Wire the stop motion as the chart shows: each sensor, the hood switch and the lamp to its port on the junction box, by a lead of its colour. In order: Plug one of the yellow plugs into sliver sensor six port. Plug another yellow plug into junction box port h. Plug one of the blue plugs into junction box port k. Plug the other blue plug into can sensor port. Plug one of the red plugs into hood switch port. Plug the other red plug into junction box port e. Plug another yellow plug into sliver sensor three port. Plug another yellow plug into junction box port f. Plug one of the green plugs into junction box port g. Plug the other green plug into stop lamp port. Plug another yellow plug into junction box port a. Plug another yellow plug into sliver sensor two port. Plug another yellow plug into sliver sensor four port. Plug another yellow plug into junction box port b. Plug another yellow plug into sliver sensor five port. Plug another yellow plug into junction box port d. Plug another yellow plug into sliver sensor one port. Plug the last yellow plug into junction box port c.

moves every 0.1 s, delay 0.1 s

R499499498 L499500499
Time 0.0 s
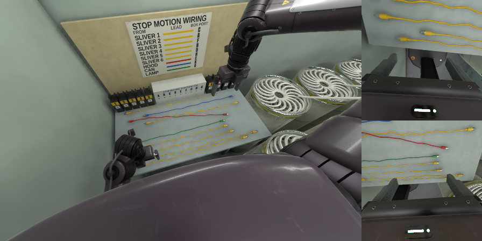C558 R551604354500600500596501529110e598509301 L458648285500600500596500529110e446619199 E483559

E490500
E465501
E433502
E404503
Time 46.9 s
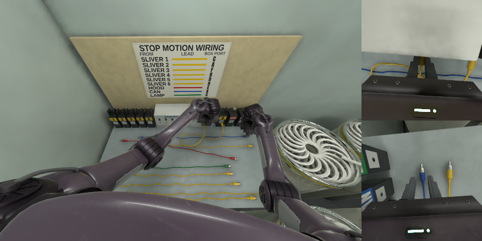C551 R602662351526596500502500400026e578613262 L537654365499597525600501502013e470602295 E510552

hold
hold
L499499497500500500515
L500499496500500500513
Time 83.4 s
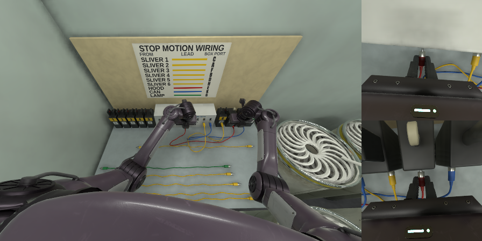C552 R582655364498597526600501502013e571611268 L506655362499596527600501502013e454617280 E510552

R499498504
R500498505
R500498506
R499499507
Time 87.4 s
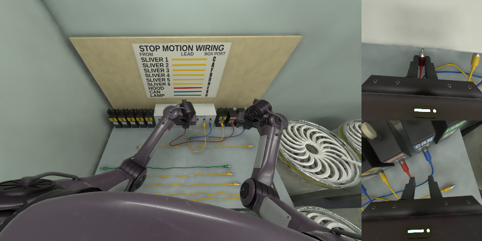C552 R589646354508597525594500466028e563616262 L506655362499596526600501502013e454617280 E510552

R509499486500516499500
R510499486500516500500
R510500486500516500500
R509501487500516500500e505502497
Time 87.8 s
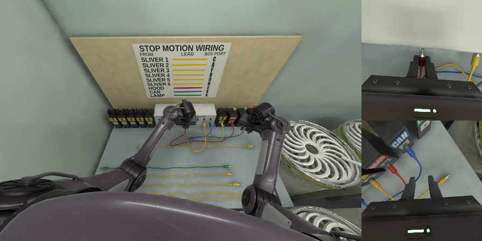C552 R594646348515597521581500441028e564618257 L506655362499596526600500502013e454617280 E510552

R506504489500515500500
R504507492500515500500
R503509492500516499500
R503509491500516500500
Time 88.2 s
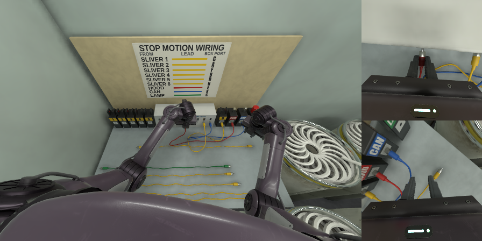C552 R597648343520597517564500424028e566619254 L506655362499596526600501502013e454617280 E510552

R504509491500516500500
R504509492500516500500
R503510491500516500500
R503510491500516500500
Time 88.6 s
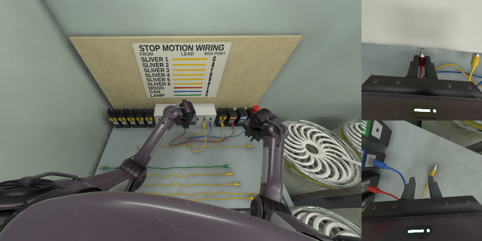C552 R599652340523597512546500411028e570620251 L506655362499596527600500502013e454617280 E510552

R504509492500516500500
R504509492500515499500
R502510491500515499500
R502510491500515500500
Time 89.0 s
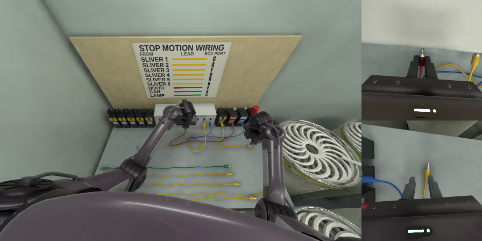C552 R601658337526596505520499402028e573620248 L506655362499596526600500502013e454617280 E510552

R501507493501512500500
R501504495501508500500
R500502497500504500500
R500500498
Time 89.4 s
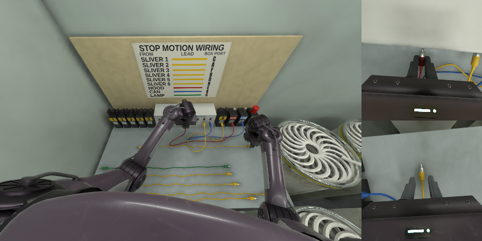C552 R602661334526596501502500400028e574620246 L506655362499596526600501502013e454617280 E510552

hold
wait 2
L499500500
hold
L499499501
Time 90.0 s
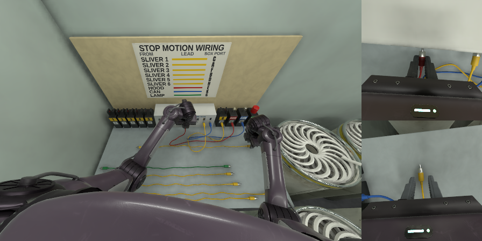C552 R603662333526596500500500400028e574620246 L506655362499596526600501502013e454617280 E510552

L499499503
L499500504
L499500504
L499500505
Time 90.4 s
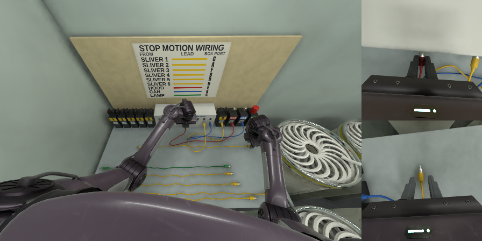C551 R603662333526596500500500400028e574620247 L506655363499596526600501502013e454616281 E510552

L499500507
L499500508
L499500509501500499500
L499500508
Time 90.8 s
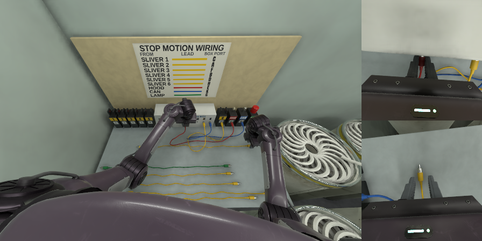C551 R603662334526596500500500400028e574620248 L507655366499597526600501502013e455615284 E510552

hold
hold
L499500505
L499500503
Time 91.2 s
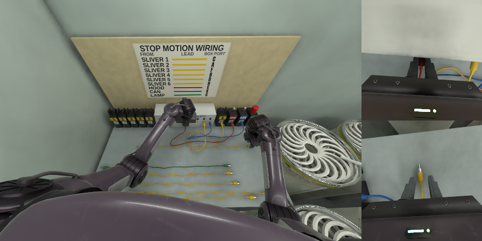C551 R603662335526596500500500400028e575620249 L507655367499597526600501501013e455615285 E510552

L499500501
L499500499
L499500497
L500500495
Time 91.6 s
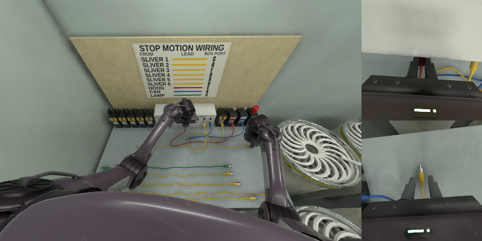C551 R603662334526596500500500400028e575620247 L507655365499596526600500502013e454616283 E510552

hold
hold
hold
hold
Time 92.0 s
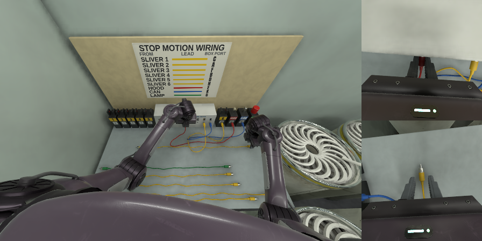C552 R603662333526596500500500400028e574620246 L507655364500596527600500502013e454616281 E510552

L499500495499500500515
hold
hold
L500500495
hold
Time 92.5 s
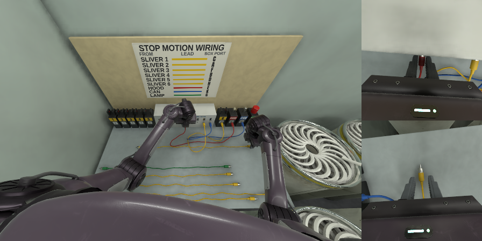C552 R603662333526596500500500400028e574620246 L507655364499596527600500502024e453616281 E510552

hold
L499498500
L498491497
L497483494
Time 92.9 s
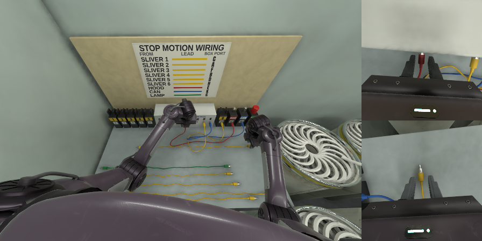C552 R603662333526596500500500400028e574620246 L507654363499596527600500502028e454616281 E510552

L494480490500497500500
L489481488500493500500e508502493
L483489487500488500500
L477497486500484500500
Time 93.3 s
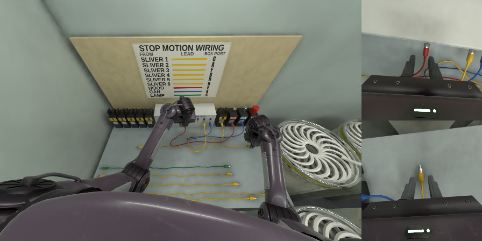C551 R603662333526596500500500400028e574620246 L503647359498596527600500509028e457618277 E510552

L474500486499483500500
L473499486499483500500
L474499487500483500500
L475499487500483501500
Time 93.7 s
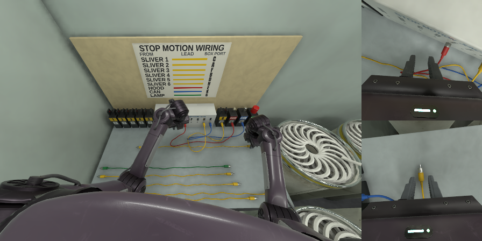C552 R603662333526596500500500400028e574620246 L492646353491597524594500535028e454621270 E510552

L474499486500484501500
L474498485500484500500
L475498485499483500500e496503489
L475499485499483500500
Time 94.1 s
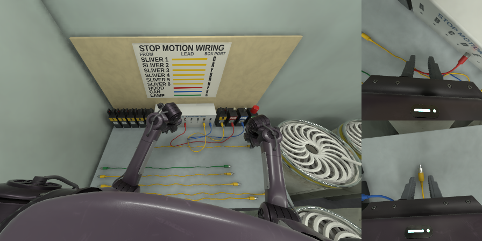C551 R603662333526596500500500400028e574620247 L481646348485597521582500557028e449623264 E510552

L475501485500483500500
L475503486500483500500
L475507488500484500500
L475510490500484501500
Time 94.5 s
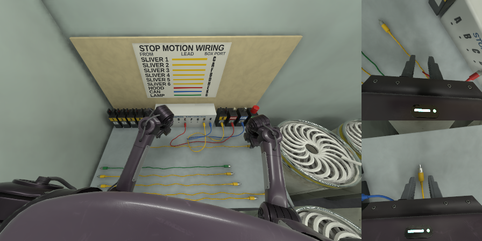C551 R603662334526596500500500400028e574620247 L472647342481597517566500575028e446624258 E510552

L475511492500483501500
L475512492500483500500
L475512491500484500500
L474511491500483500500
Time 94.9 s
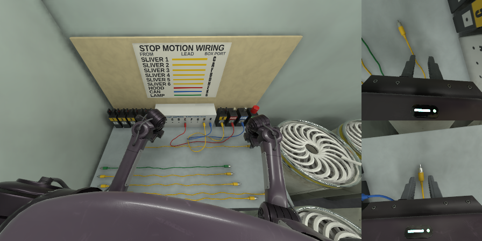C551 R603662334526596500500500400028e575620247 L460652338476597510542501591028e440625254 E510552

L475512491500483500500e495500493
L475512492500484500500
L475512492500484500500
L476511491500484501500
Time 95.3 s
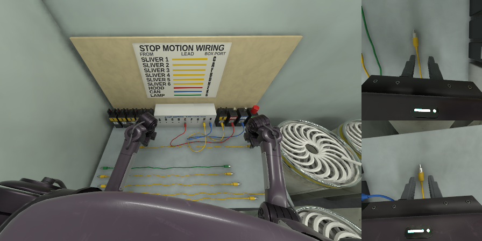C551 R603662334526596500500500400028e575620247 L449658335475597504518501598028e437625250 E510552

R499499499 L481509492500487500500
L487506494500491500500
L494503496
hold
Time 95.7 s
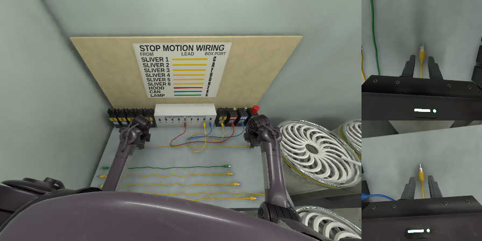C551 R603662334526596500500500400028e575620247 L441662332474597499500501600028e434624247 E510552

hold
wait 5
R501501499 L500501500501499500500
R501503500 L499503500
R501505500 L498505499
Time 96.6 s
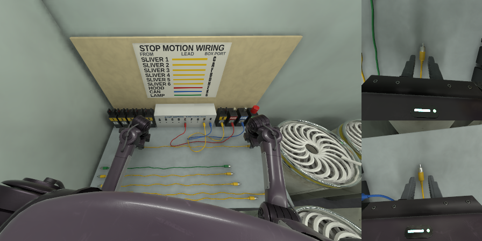C551 R603662334526596500500500400028e575620247 L441662332474597499500501600028e433624247 E510552

R502506499501500500500 L498506499500499500500
R502506499 L498507499
R501506499 L498507499
R501506500 L498507498501500500500
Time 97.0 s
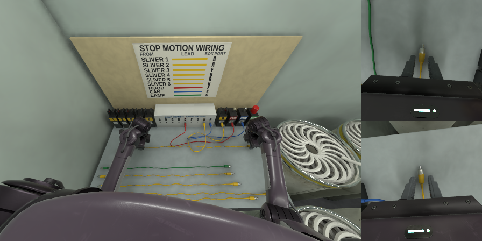C551 R604664334526596500500500400028e576620246 L441664332474596499499500600028e432624246 E510552

R501506500 L498506498
R501504499 L499505499
R501503499 L499504500
hold
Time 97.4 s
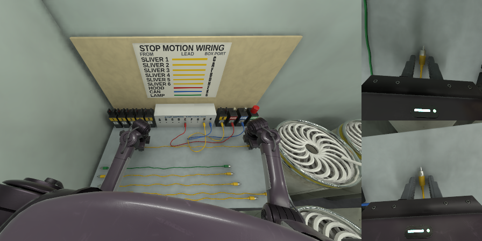C551 R604667334526596501500500400028e577620246 L440667332474596500498499600028e431624246 E510552

L500500499
R499499499500500501472 L500500499500500499472
hold
L500500499500500500500
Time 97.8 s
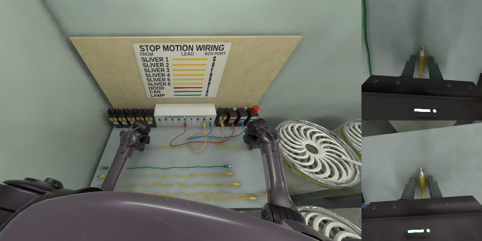C551 R604668334526597500500500400028e577620246 L440668332474597500498500600028e431624246 E510552

hold
hold
hold
hold
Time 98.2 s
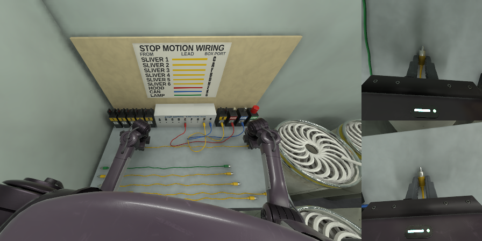C551 R604668334525597500500500400013e576620246 L440668332474597500498500600014e431624246 E510552

hold
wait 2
R497492497500498499500 L500493498500502500500
R495483495501495499500 L501485497500505500500
R492476494501493500500 L502478496500508500500
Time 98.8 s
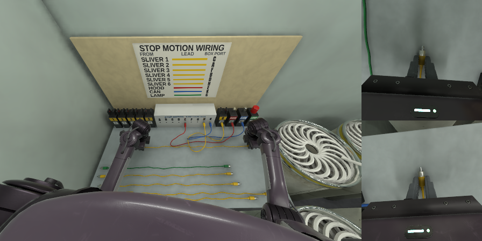C551 R604668334526597500501500400013e576620246 L440668332474597500499500600013e431624245 E510552

R489473494500491500500 L501476496500510500500
R481477498499488500500 L497483500500512500500
R473483502499485500500 L494492504500514500500
R470485503500484500500e484502504 L492496505500515500500
